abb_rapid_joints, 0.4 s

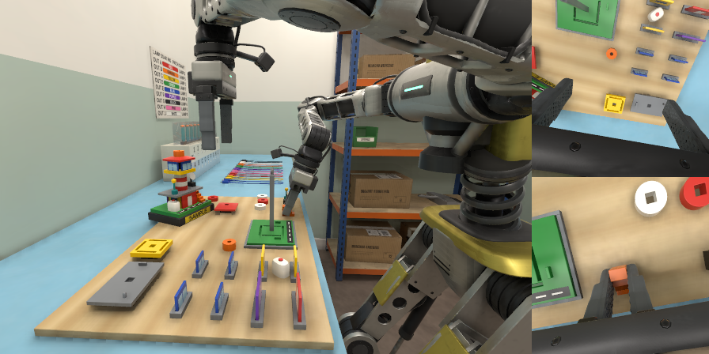R joints 83 46 -109 135 -131 78 95, 348 -143 30, 35 1 -94, 2 -100 0, 18. L joints 101 24 -85 85 -80 101 -117, 472 81 238, 0 0 -100, 0 100 0, 110. Torso joints 377. Base. Camera 349 543 274, 8 -97 -22, -100 -8 0
T_ROB_R: MoveAbsJ [83.3,46.1,-109.2,135.0,-131.5,77.8,95.3], vmax, fine, tool0;
T_ROB_R: g_MoveTo 17.5;
T_ROB_L: MoveAbsJ [101.5,23.5,-84.5,84.7,-80.3,100.9,-117.3], vmax, fine, tool0;
T_ROB_L: g_MoveTo 110.0;
Set_torso [377.5];
Set_base [0.0,0.0,0.0];

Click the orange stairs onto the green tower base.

T_ROB_R: MoveAbsJ [85.0,43.9,-106.7,134.9,-127.7,79.9,95.9], vmax, fine, tool0;
T_ROB_R: g_MoveTo 0.4;
